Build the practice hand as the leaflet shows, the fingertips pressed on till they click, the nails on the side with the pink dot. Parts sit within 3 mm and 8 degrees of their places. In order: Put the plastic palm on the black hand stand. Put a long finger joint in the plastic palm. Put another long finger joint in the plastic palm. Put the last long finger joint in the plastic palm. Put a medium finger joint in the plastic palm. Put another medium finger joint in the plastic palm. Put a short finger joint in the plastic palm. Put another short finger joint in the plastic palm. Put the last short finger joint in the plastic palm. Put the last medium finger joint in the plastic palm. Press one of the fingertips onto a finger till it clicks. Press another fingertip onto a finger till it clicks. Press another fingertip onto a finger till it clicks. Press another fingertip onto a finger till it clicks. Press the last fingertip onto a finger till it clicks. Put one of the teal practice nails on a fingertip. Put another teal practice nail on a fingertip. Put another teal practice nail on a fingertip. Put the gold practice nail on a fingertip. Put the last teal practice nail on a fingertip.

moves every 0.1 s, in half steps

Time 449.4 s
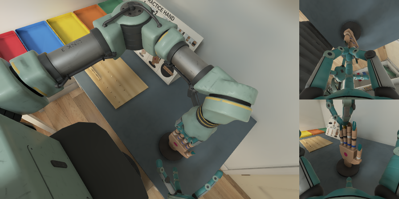C562 R541628258515500599586550487142t500391627i596555629m404555629e515633132 L540611281500600500577500564000t500509646i507496646m493497646e492555332

Lt500502500i501499500m499499500
Lt500502500i503499500m497499500
Lt500503499i504498500m496498500
Lt500506499i506497500m493496500
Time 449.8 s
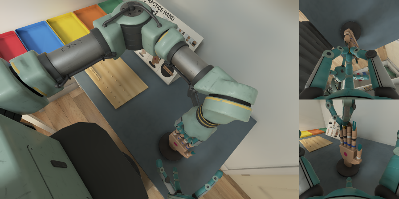C562 R541628258515500599586550487142t500391627i596555629m404555629e515633132 L540611281500600500577500564005t500511646i509495646m491495646e492555332

Lt500505500
hold
Li502498501
hold
hold
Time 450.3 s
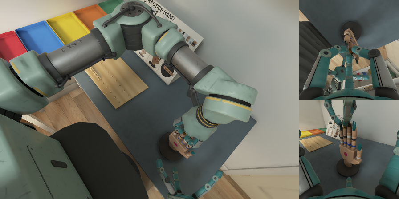C562 R541628258515500599586550487142t500391627i596555629m404555629e515633132 L540611281500600500577500564017t500517646i514492647m485492646e492555332

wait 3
L496492502t500501500i501499500m499499500
L496486500
L496474500
L494464500t500501500i501500500
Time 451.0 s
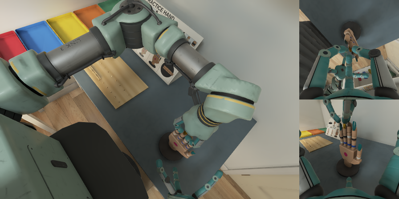C562 R541628258515500599586550487142t500391627i596555629m404555629e515633132 L540608281500600500577500563019t500517646i515491647m484491646e492554332

L490450505
L481446513
L464460532
L443478551
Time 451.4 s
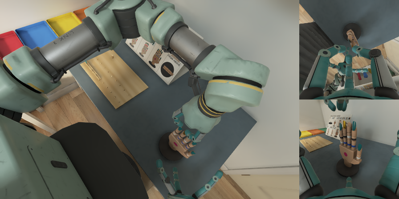C562 R541628258515500599586550487142t500391627i596555629m404555629e515633132 L536601285500600500577500564020t500518646i515491647m484491646e488548334

L426494570
L415502575
L413506575
L415508575
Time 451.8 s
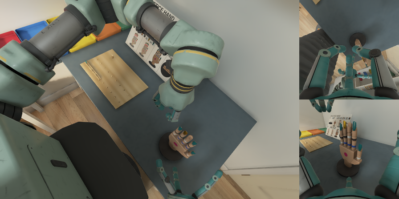C562 R541628258515500599586550487142t500391627i596555629m404555629e515633132 L521601299500600500577500564020t500518646i516491647m484491646e474548347

L415510579502498500500
L415514583
L415516583
L415520579
